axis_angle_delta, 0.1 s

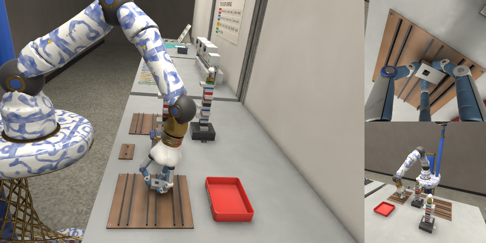R 458 -133 26, -22 -1 -98, 98 0 -22, 32, tips 0 -21 145, 22 12 146, -22 12 146. Base. Camera 441 -706 513, 12 89 -43, 99 -8 10

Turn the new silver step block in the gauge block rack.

position: 0.0 0.0 0.6; rotation: -0.02 -0.04 1.00 0.3; gripper: 1.7; thumb: 0.0 0.6 -0.2; index: -1.4 -0.5 -0.6; middle: 1.4 -0.5 -0.6
base: 0.0 0.0 0.0
